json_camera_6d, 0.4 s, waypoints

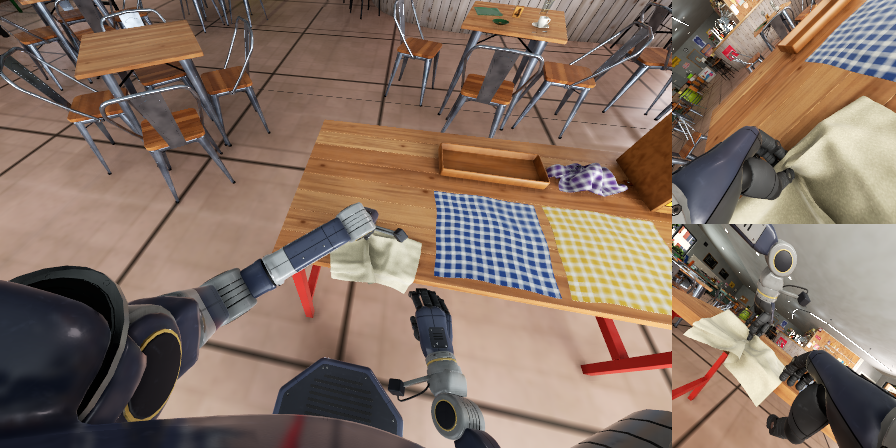R 201 215 642, 0 -8 100, 0 -100 -8, 50, tips 15 14 124, 21 79 125, 4 79 125, -13 80 121, -27 81 109. L 92 34 763, -1 58 81, -34 76 -55, 0, tips 18 -44 123, 23 -58 126, 4 -54 124, -12 -51 122, -28 -53 109. Base. Head 12 54. Camera 661, 0 -58 -81
{"right": {"position": [0.201, 0.215, 0.642], "rotation": [-1.000, 0.004, -0.004, -0.004, -0.997, -0.082], "gripper": 0.050, "thumb": [0.015, 0.014, 0.124], "index": [0.021, 0.079, 0.125], "middle": [0.004, 0.079, 0.125], "ring": [-0.013, 0.080, 0.121], "little": [-0.027, 0.081, 0.109]}, "left": {"position": [0.092, 0.034, 0.763], "rotation": [0.942, 0.278, -0.190, -0.337, 0.765, -0.549], "gripper": 0.000, "thumb": [0.018, -0.044, 0.123], "index": [0.023, -0.058, 0.126], "middle": [0.004, -0.054, 0.124], "ring": [-0.012, -0.051, 0.122], "little": [-0.028, -0.053, 0.109]}, "base": [0.000, 0.000, 0.000], "head": [0.201, 0.949]}

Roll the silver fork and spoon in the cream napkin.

{"right": {"position": [0.201, 0.215, 0.643], "rotation": [-1.000, 0.005, -0.004, -0.004, -0.997, -0.083], "gripper": 0.050, "thumb": [0.015, 0.014, 0.124], "index": [0.021, 0.079, 0.125], "middle": [0.004, 0.080, 0.125], "ring": [-0.013, 0.079, 0.121], "little": [-0.027, 0.081, 0.109]}, "left": {"position": [0.099, 0.006, 0.780], "rotation": [0.941, 0.278, -0.192, -0.337, 0.765, -0.548], "gripper": 0.000, "thumb": [0.019, -0.069, 0.110], "index": [0.020, -0.039, 0.118], "middle": [0.005, -0.048, 0.122], "ring": [-0.012, -0.051, 0.122], "little": [-0.028, -0.053, 0.109]}, "base": [0.000, 0.000, 0.000], "head": [0.199, 0.949]}
